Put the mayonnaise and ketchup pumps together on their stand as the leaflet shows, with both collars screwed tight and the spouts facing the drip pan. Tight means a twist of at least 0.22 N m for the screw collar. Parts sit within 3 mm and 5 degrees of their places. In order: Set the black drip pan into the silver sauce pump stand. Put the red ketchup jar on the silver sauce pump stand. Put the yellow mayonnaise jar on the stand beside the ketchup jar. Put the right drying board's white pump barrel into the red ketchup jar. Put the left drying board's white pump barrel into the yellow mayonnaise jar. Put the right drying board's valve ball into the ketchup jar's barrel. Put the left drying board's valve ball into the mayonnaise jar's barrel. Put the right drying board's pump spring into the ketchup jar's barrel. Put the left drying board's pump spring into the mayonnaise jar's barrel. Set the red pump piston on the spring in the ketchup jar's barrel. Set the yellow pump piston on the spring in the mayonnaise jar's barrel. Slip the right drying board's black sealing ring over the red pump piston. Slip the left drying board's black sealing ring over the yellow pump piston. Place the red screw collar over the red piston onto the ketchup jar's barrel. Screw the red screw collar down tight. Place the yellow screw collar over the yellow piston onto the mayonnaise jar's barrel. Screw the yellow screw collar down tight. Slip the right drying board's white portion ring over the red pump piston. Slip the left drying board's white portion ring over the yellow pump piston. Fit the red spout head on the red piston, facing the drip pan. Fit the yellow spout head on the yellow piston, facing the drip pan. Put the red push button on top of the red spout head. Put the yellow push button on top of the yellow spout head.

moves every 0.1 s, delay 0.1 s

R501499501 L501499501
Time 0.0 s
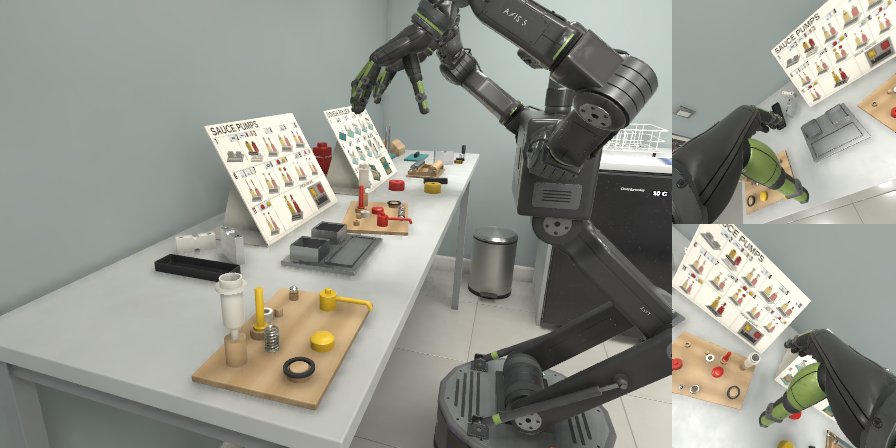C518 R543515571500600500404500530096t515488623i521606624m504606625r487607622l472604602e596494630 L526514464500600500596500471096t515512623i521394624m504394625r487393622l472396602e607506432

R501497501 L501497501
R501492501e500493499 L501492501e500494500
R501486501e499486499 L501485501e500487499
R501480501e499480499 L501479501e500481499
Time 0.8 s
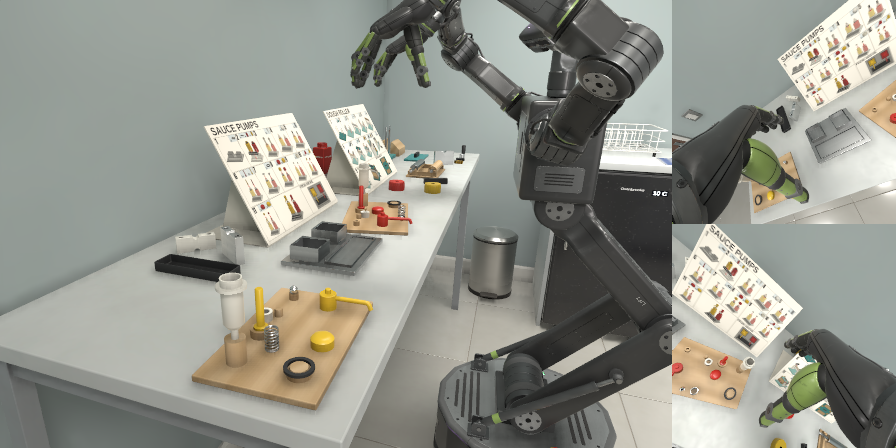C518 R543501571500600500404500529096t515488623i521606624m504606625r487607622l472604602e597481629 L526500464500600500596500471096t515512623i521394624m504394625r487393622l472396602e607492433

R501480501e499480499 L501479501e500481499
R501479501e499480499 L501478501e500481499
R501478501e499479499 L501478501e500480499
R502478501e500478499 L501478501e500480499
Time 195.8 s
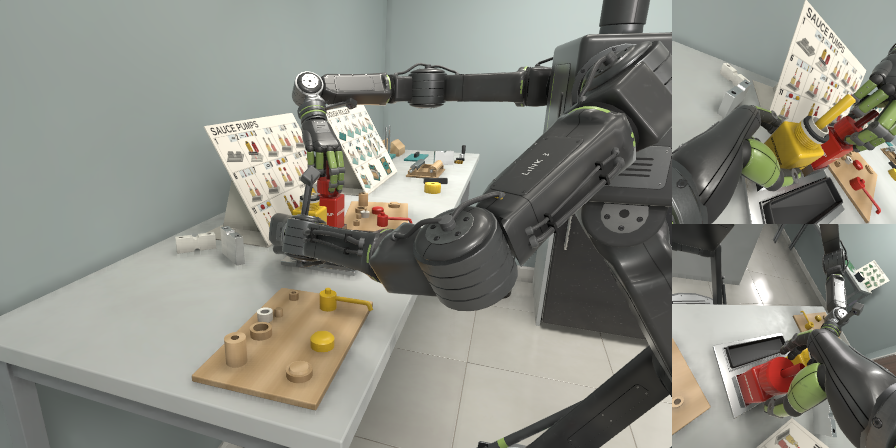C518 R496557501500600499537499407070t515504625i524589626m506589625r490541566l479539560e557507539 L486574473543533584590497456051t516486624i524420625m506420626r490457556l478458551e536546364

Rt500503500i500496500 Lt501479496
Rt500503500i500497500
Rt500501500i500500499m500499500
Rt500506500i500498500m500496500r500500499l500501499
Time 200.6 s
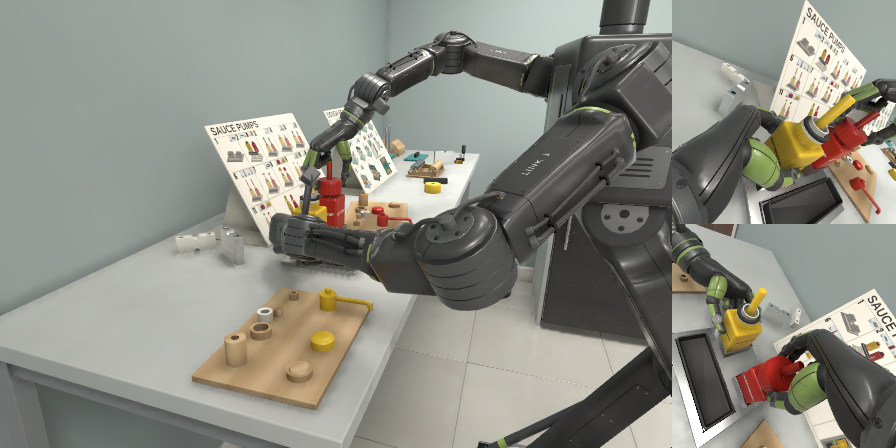C518 R497557502500600500404500472046t516515624i524577626m506575625r489543556l478542551e574486559 L486574473543533584590497456051t515486624i524420625m506420626r490457556l478458551e536546364

R502499499500519500500
R502499499500518500500
R502500499500518500500
R502500499500519500500
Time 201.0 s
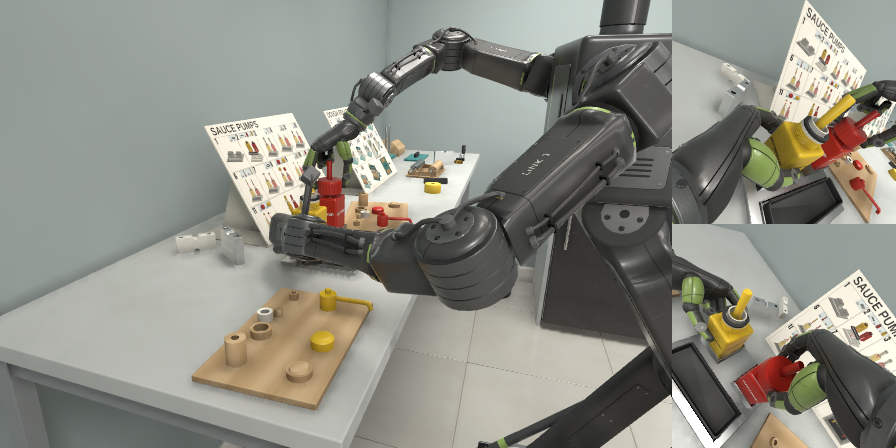C518 R497557502500600500400500495046t516515624i524577626m506575625r489543556l478542551e572484556 L486574473543533584590497456051t515486624i524420625m506420626r490457556l478458551e536546364

R502500499500519500500
R502500499500519500500e489496486
R502500499501519500500
R501500498501519499500
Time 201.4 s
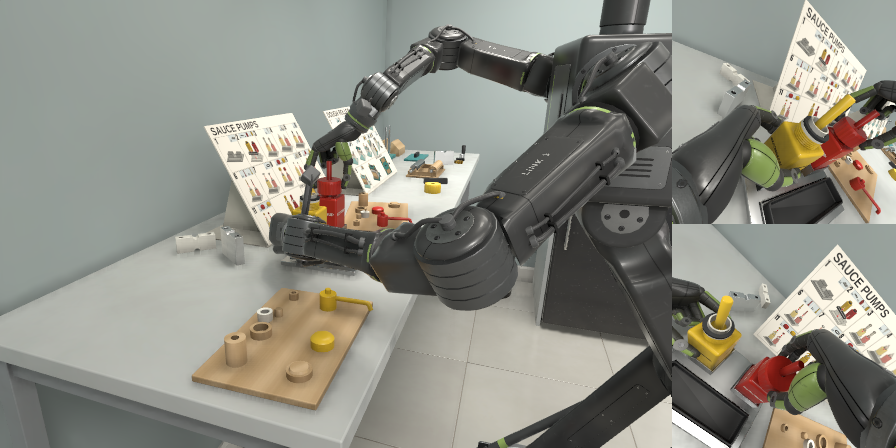C518 R497557502499600500403499523046t515515624i524577626m506575625r489543556l478542551e569483552 L486574473542533584590497456051t515486624i524420625m506420626r490457556l478458551e536546364

R501500498500519499500
R502500499500518500500
R502500500500519500500
R502500499500519500500
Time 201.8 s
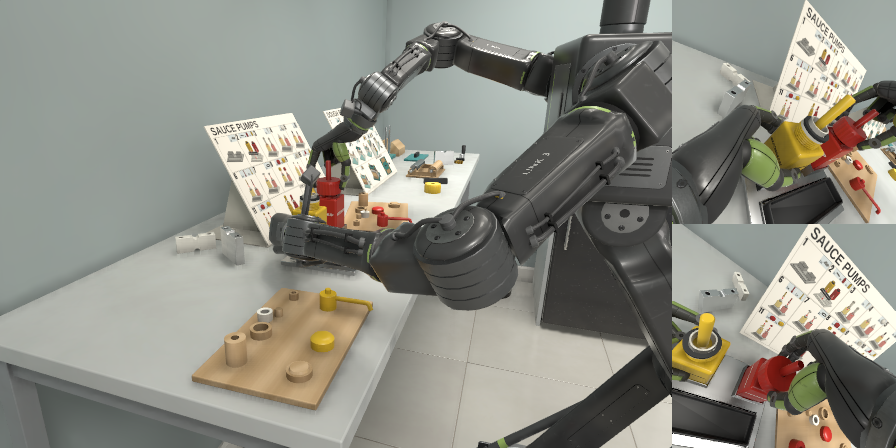C518 R497557502499600500415499552046t515515624i524577626m506575625r489543556l478542551e564483545 L486574473543533584590497456051t515486624i524420625m506420626r490457556l478458551e536546364

R502500499500518500500e490500483
R502500499500518499500e491500483
R501500499500519499500e490502484
R501500499500519500500e490504484
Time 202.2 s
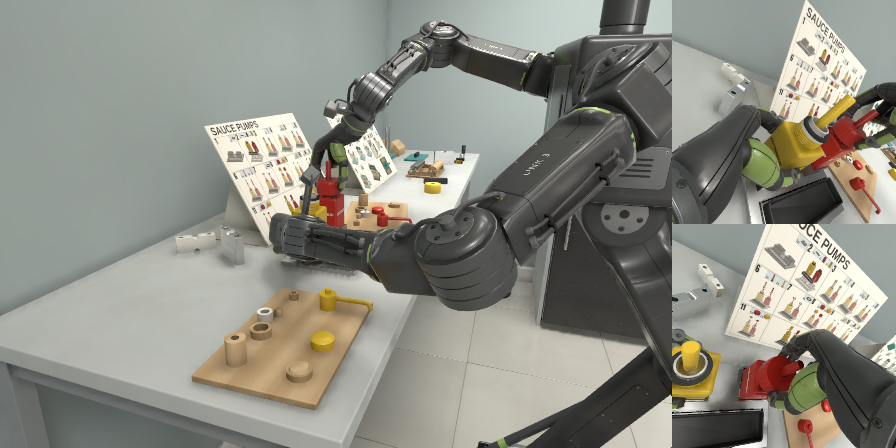C518 R497557502500600500432500574046t515515624i524577626m506575625r489543556l478542551e560483538 L486574473542533584590497456051t515486624i524420625m506420626r490457556l478458551e536546364

R501500500500519500500e491504485
R502500500500519500500e492506485
R501500499500519500500e492506485
R501500499499518499500e492506486
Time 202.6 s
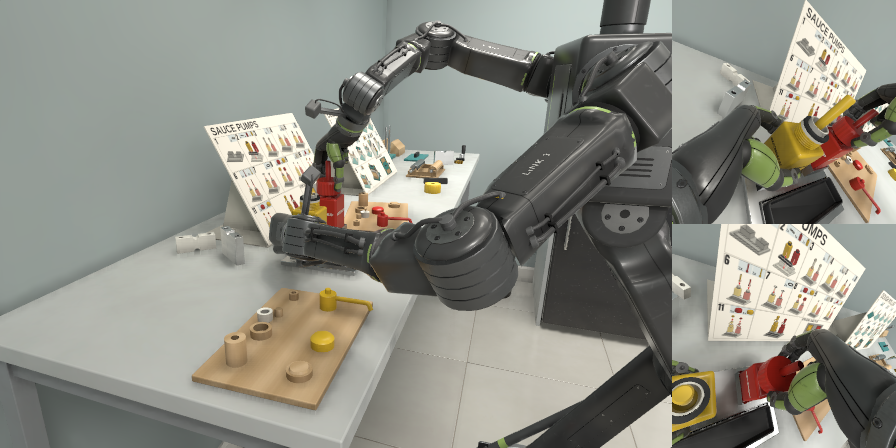C518 R497557501499600501456499590046t515515624i524577626m506575625r489543556l478542551e556484532 L486574473542532585590497456051t515486624i524420625m506420626r490457556l478458551e536547364

R500500500499516499500
R500500500500513500500
R501500499500510500500
R501500499500507500500
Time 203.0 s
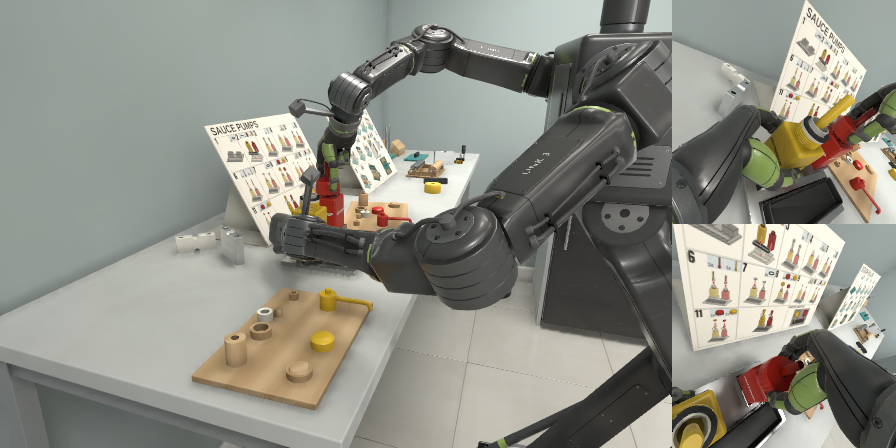C518 R497557501500600501477499597046t515515624i524577626m506575625r489543556l478542551e554486528 L487574473542532584590497456051t515486624i524420625m506420626r490457556l478458551e536546364

R501500500
R501500500499501500500
hold
hold
